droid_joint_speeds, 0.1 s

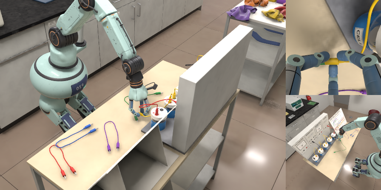R joints 14 28 100 4 29 50, 527 -140 44, 23 -6 -97, 36 -92 14, 17, tips 0 -16 144, 15 8 145, -15 8 145. Torso joints 205. Base. Camera 1028 -1092 984, -37 70 -61, 88 48 2

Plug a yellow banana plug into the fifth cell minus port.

[-0.02, 0.06, -0.13, -0.10, 0.17, 0.75, 0.89, 0.000, 0.000, 0.000, 0.000, 0.000, 0.000, 0.000, 0.000, 0.000, 0.000, 0.000, 0.000, 0.00]
